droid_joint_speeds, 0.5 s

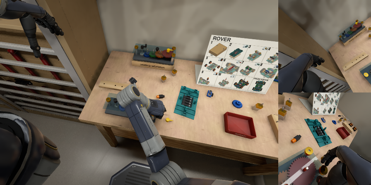R joints -68 32 28 78 -53 -113 95, 405 7 84, 0 0 -100, 37 -93 0, 34, tips 15 22 125, 23 71 126, 7 71 126, -10 40 66, -21 39 60. L joints 70 80 -31 105 75 -115 18, 407 375 433, 0 0 -100, -100 0 0, 96, tips 15 12 123, 21 -106 124, 4 -106 125, -13 -107 122, -28 -104 102. Torso joints 654. Base. Head 12 55. Camera 104 18 684, 56 12 -82, 21 -98 0

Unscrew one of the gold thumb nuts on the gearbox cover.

[0.00, 0.01, 0.01, -0.02, -0.01, -0.01, 0.04, 0.73, 0.000, 0.014, 0.000, 0.000, -0.012, 0.000, 0.000, -0.012, 0.000, 0.000, 0.000, 0.000, 0.000, 0.000, 0.000, 0.00, 0.00, 0.00, 0.00, 0.00, 0.00, 0.00, 0.00, 0.000, 0.000, 0.000, 0.000, 0.000, 0.000, 0.000, 0.000, 0.000, 0.000, 0.000, 0.000, 0.000, 0.000, 0.000, 0.000, 0.000, 0.000, 0.000, 0.00, 0.00]
